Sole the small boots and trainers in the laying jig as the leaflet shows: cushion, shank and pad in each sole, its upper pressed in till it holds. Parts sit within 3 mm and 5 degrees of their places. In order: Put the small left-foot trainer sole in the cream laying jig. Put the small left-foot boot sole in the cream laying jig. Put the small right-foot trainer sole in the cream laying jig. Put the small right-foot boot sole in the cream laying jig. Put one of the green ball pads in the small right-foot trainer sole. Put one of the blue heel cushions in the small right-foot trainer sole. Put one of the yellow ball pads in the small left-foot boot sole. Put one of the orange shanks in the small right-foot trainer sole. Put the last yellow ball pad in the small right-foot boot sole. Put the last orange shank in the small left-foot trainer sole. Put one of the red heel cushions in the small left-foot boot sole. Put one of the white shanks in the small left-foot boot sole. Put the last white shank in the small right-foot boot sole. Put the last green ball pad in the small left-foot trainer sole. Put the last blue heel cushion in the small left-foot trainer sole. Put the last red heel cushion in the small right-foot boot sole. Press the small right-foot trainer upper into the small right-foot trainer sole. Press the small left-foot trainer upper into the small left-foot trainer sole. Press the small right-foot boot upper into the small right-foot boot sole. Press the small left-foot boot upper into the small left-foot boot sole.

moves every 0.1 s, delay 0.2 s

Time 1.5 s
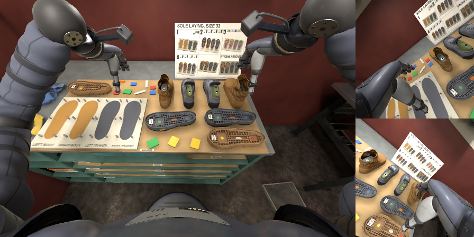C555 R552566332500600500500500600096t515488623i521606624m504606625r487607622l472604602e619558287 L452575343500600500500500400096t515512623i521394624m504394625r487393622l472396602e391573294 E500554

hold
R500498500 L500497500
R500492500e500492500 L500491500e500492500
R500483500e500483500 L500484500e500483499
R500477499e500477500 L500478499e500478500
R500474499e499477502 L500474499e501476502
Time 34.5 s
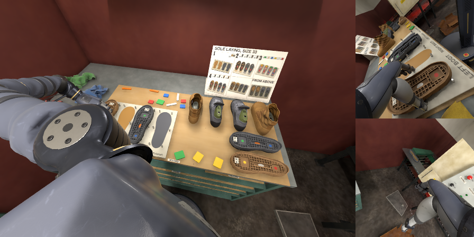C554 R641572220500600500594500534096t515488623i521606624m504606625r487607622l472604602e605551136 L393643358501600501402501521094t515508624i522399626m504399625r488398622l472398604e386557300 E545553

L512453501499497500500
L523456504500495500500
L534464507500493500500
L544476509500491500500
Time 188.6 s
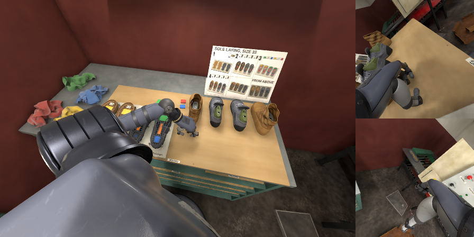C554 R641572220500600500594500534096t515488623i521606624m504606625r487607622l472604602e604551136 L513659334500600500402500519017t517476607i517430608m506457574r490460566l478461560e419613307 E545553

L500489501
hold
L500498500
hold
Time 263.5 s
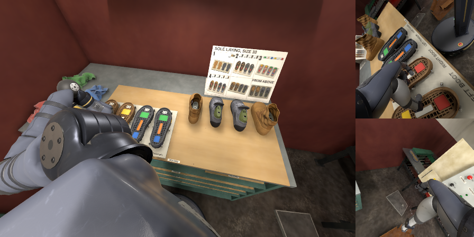C554 R641572220500600500594500534096t515488623i521606624m504606625r487607622l472604602e604551136 L408643346478596515406475521042t515491617i514412621m506456574r490460566l478461560e393596269 E545553

L499502495t501503500i500499500
L499501496
L499501495t500501500
L499501495
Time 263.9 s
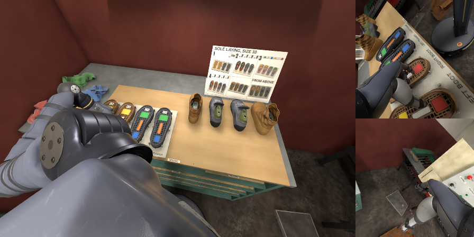C554 R641572221500600500594500534096t515488623i521606624m504606625r487607622l472604602e604551136 L407645344478596516406475521056t516502624i515404625m506456574r490460566l478461560e393596268 E545553

L497496495499500496500
L496492494498500492500
L495494493497500489500
L495498493497501488500
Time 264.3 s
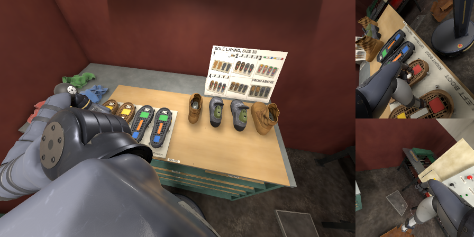C554 R641572221500600500594500534096t515488623i521606624m504606625r487607622l472604602e604551136 L407643341483598514404481521057t515502624i515404625m506456574r490460566l478461560e393596266 E545553

L497500496
L499500499500500498500
hold
hold
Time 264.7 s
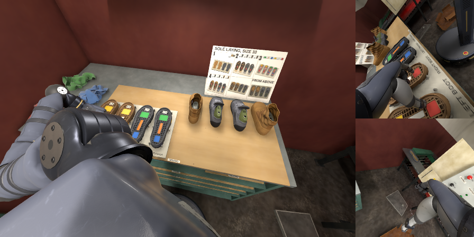C554 R641572221500600500594500534096t515488623i521606624m504606625r487607622l472604602e605551136 L406643339494599512403492522057t515502624i515404625m506456574r490460566l478461560e394597266 E545553

L501490499
L500480499
L500477499
L500479500
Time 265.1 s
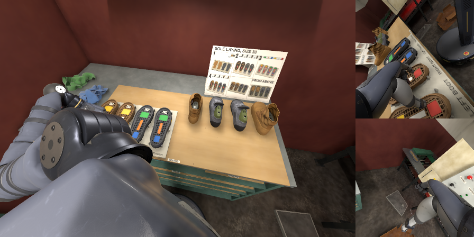C554 R641572221500600500594500534096t515488623i521606624m504606625r487607622l472604602e604551136 L406640339494599512403492522057t515502624i515404625m506456574r490460566l478461560e394596266 E545553

L500487500
hold
hold
hold
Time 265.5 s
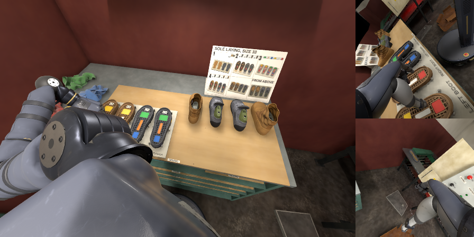C554 R641572221500600500594500534096t515488623i521606624m504606625r487607622l472604602e604551136 L406632339494599512403492522057t515502624i515404625m506456574r490460566l478461560e392594266 E545553

Lm500500501
Lt500503500i502497500m499500512r500501505l501501501
Lt500506500i504493500m498489533r499499525l502503513
Lt500508499i505493499m498459546r497473550l499491537
Lt500507499i504494499m499446537r496446549l493459546
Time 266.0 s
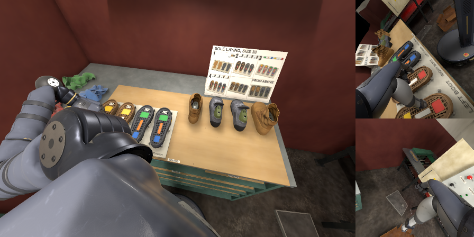C554 R641572221500600500594500534096t515488623i521606624m504606625r487607622l472604602e604551136 L406633339494599512403492522063t515506624i517400625m505456590r490462575l480463564e392594266 E545553

Lm500457516r498437526l491438528
Lm500477501l495450505
Lm500488499l499476494
Lr501494499l501491495
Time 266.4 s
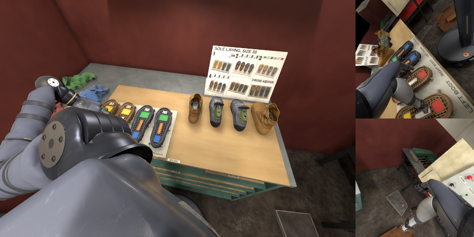C554 R641572221500600500594500534096t515488623i521606624m504606625r487607622l472604602e604551136 L406633339494599512403492522096t515512623i521394624m504401626r487399623l472406607e392594266 E545553

Ll500494497 B500500496
Lr500499500l499494497 B500500483
Ll499495497 B500500470
R501500498 L501499500 B500500467
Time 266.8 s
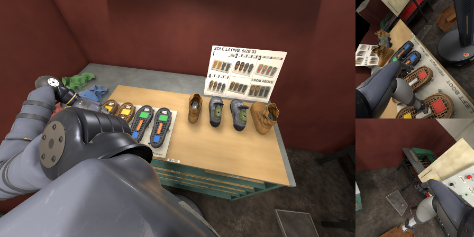C554 R641572221500600500594500534096t515488623i521606624m504606625r487607622l472604602e605551137 L406633339494599512403492522096t515512623i521394624m504394625r488393622l473399604e392594266 E545553

B500500479
R500500500 L499500500
hold
hold
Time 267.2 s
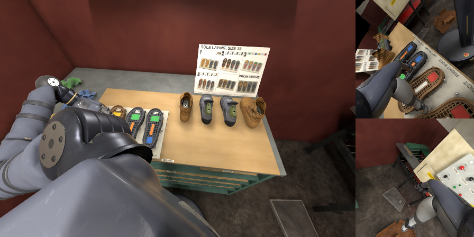C554 R641572220500600500594500534096t515488623i521606624m504606625r487607622l472604602e604551137 L406632339494599512403492522096t515513623i521394624m504394625r487393622l473398604e392594267 E545553

L500500500
R500500500
hold
hold
